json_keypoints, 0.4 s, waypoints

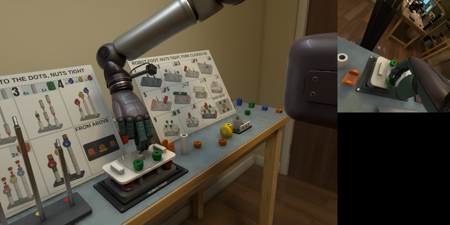R 495 108 77, 1 0 -100, -97 23 -1, 14, tips 15 31 124, 24 61 125, 6 60 125, -10 43 56, -22 42 51. Base. Camera 52 398 329, 71 -63 -31, -68 -73 -6
{"arm": {"points": [493.6, 107.6, 197.1, 511.3, 104.2, 77.2, 477.8, 112.0, 77.0], "thumb": [14.6, 31.3, 124.0], "index": [23.8, 61.2, 125.1], "middle": [6.5, 60.2, 124.7], "ring": [-10.4, 42.9, 55.8], "little": [-21.8, 41.7, 51.0]}, "base": [0.0, 0.0, 0.000]}

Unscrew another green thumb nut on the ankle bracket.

{"arm": {"points": [493.9, 108.2, 197.1, 504.0, 107.7, 77.1, 484.0, 108.3, 77.1], "thumb": [14.8, 48.7, 119.0], "index": [22.8, 53.2, 122.1], "middle": [5.5, 54.1, 122.6], "ring": [-10.6, 43.3, 55.5], "little": [-21.2, 40.9, 51.3]}, "base": [-0.3, 0.3, 0.000]}
